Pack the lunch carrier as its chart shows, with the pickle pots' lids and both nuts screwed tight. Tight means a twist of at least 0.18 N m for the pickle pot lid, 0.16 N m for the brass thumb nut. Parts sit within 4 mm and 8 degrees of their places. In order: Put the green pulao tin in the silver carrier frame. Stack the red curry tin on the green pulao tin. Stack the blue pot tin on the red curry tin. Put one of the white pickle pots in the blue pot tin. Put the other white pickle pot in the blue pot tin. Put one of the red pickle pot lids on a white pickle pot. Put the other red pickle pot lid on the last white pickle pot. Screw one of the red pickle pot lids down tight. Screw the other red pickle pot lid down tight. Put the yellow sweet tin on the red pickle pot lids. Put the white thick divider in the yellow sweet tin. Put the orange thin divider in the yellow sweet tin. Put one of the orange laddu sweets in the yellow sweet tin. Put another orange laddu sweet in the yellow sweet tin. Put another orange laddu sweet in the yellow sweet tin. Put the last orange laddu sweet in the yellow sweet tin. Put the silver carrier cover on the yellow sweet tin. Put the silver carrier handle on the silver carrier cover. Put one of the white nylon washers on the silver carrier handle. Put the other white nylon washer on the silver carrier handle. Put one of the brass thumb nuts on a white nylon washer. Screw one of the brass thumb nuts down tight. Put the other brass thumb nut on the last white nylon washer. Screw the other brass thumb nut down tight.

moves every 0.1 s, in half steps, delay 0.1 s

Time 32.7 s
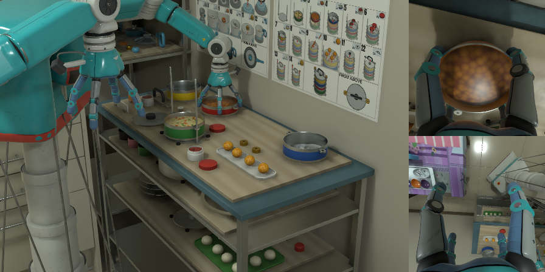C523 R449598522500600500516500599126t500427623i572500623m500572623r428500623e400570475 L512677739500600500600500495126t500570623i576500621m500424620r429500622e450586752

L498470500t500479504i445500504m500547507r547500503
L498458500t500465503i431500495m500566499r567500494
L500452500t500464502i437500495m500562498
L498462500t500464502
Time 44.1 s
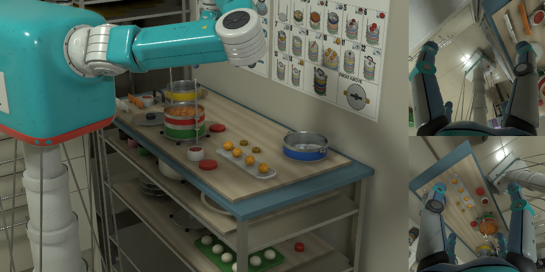C523 R505598620500600500423500563126t500427623i572500623m500572623r428500623e522570554 L380619729500600500570500571126t500583617i583500617m500418617r417500617e307561732

L502496500 B505543524
B505544506
R500496498 L504498500
R499496492
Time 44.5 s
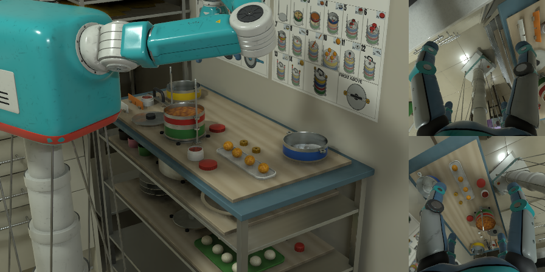C523 R506598628500600500419500559126t500427623i572500623m500572623r428500623e525570561 L375620730500600500566500575126t500583617i583500617m500418617r417500617e302561729

hold
hold
hold
hold
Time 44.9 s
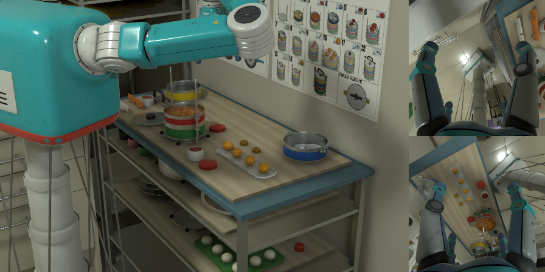C523 R505598626500600500419500559126t500427623i572500623m500572623r428500623e525570561 L375619729500600500566500575126t500583617i583500617m500418617r417500617e302561729

hold
hold
hold
B500500500
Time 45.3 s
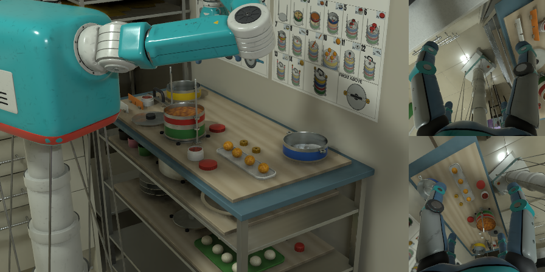C523 R505598626500600500419500559126t500427623i572500623m500572623r428500623e525570561 L375619729500600500566500575126t500583617i583500617m500418617r417500617e302561729

Rt500497499i503500499m500503499r497500499
Rt500488494i513500494m500513494r487500494 L494496497
R499496494t500477485i524500485m500524485r476500485 L504498498500502500500
R503500494500502500500t500472479i528500479m500528479r472500479 L508498501
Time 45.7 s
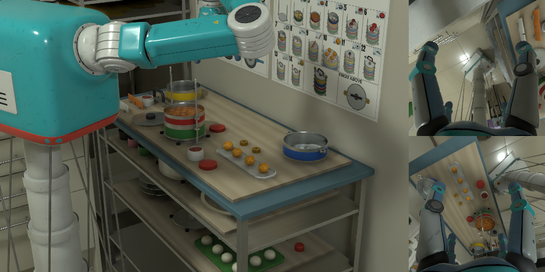C523 R505598626500600500419500559126t500421620i579500621m500579621r421500621e525569560 L374619729500600500566500575126t500583617i583500617m500418617r417500617e302561729

R498498496t500478481i522500480m500522480r478500480 L500496498
R496496498 L494496495
R498496502500498500500 L494498497
R502498504 L496500500500498500500
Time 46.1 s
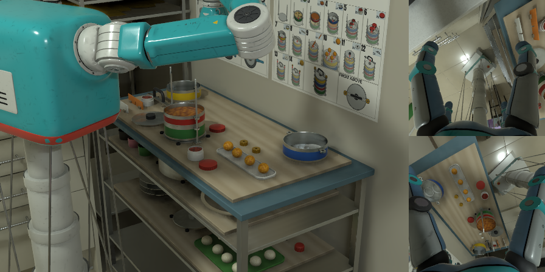C523 R505598626500600500420500560126t500396601i602500602m500602602r398500602e525569560 L375619729500600500567500574126t500583617i583500617m500418617r417500617e303561729

Rt500499499i501500499m500501499r499500499
R508504501500492500500t500507506i492500507m500492507r508500507
R522518504500478500500t500512510i488500510m500489510r512500510e497494492
R543534510500464500500i487500510m500487510r513500510
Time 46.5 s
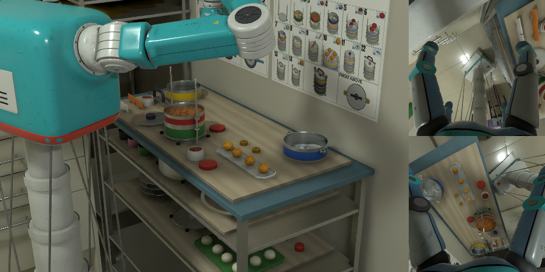C523 R507600627500600500417500555126t500401605i600500605m500600605r400500605e525569560 L375620729500600500566500575126t500583617i583500617m500418617r417500617e302561729

R563546514500450500500t500503501i487500509m500487509r513500509 L500496500
R573554517500440500500i489500508m500489508r511500508
R575556517500436498500t500502501i496500503m500491506r504500503
R575558517500434498500t500506504i495500503r505500503
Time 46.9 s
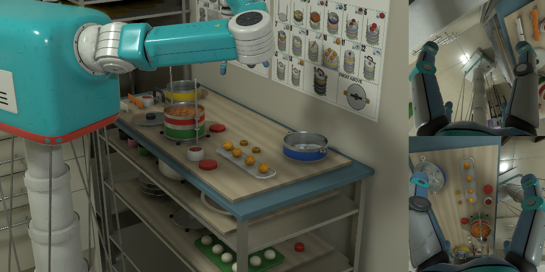C523 R521611631499600500402499519126t500407609i585500616m500586615r415500616e525575560 L375620729500600500566500575126t500583617i583500617m500418617r417500617e302561729

R575558517500434498500t500509507
R575558517502436500500t500503502i491500505m500492504r509500505
R577558517500434500500t500513507i473500510m500474509r527500510
R579558517500434498500t500502502i499500501m500499501r501500501
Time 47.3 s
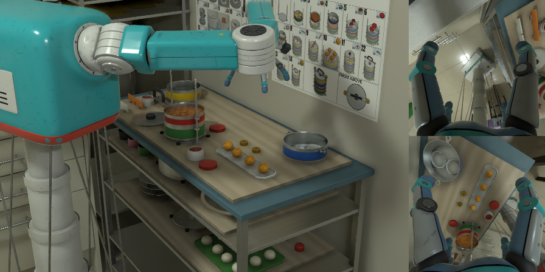C523 R538624635499600500405499470126t500414615i580500619m500579619r420500619e527583565 L375620729500600500566500575126t500583617i583500617m500418617r417500617e302561729

R577558517500436498500t500515507i483500505m500483505r517500505
R575556517500436498500t500498500i513500494m500514494r487500494
R577556519500434498500
R575556519500436500500
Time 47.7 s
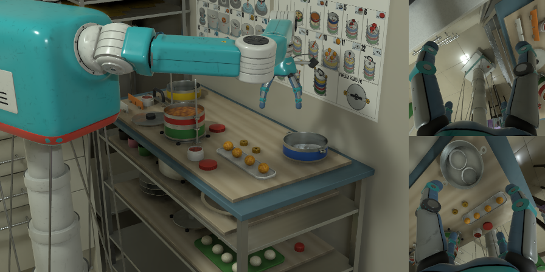C523 R555638639499600499430499428126t500423620i571500622m500571623r429500622e527590573 L375620729500600500566500575126t500583617i583500617m500418617r417500617e302561729

R571554519502438500500
R559542514502448498500
R543528510500462498500
R526514506500476498500
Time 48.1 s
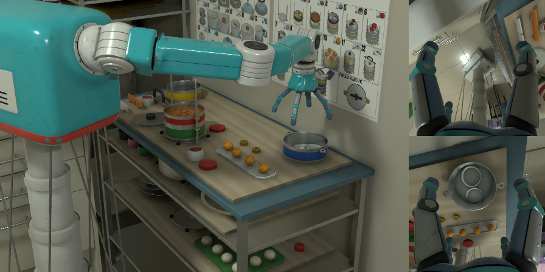C523 R569649643499600500465500406126t500418618i581500618m500581618r419500618e527594585 L375620729500600500566500575126t500583617i583500617m500418617r417500617e302561729

hold
hold
hold
R500496500
